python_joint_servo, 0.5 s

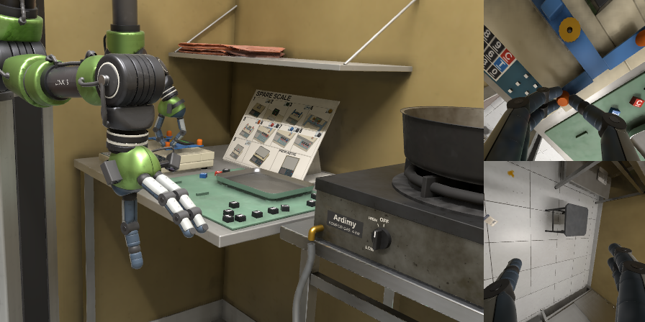R joints 35 -22 118 0 -100 0, 335 -398 148, 48 -34 -81, 66 -47 58, 126, tips 0 -75 146, 12 74 147, -12 74 147. L joints 93 -2 94 35 -93 89, 113 588 103, -8 0 -100, 100 1 -8, 9, tips 0 14 144, 12 -11 146, -12 -13 147. Torso joints 844. Base. Camera 498 -1076 423, -8 97 -21, 99 9 5
right.servo_j([0.608, -0.388, 2.058, 0.002, -1.742, 0.007])
right.gripper.move(0.126)
right.move_thumb(0.000, -0.075, 0.146)
right.move_index(0.012, 0.074, 0.147)
right.move_middle(-0.012, 0.074, 0.147)
left.servo_j([1.623, -0.035, 1.635, 0.614, -1.620, 1.553])
left.gripper.move(0.009)
left.move_thumb(0.000, 0.014, 0.144)
left.move_index(0.012, -0.011, 0.146)
left.move_middle(-0.012, -0.013, 0.147)
torso.move(0.844)
base.move(0.000, 0.000, 0.000)

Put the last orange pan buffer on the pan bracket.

right.servo_j([0.606, -0.388, 2.058, 0.002, -1.743, 0.008])
left.servo_j([1.623, -0.033, 1.624, 0.614, -1.613, 1.547])
left.gripper.move(0.015)
left.move_thumb(0.000, 0.018, 0.145)
left.move_index(0.012, -0.015, 0.146)
left.move_middle(-0.012, -0.017, 0.146)
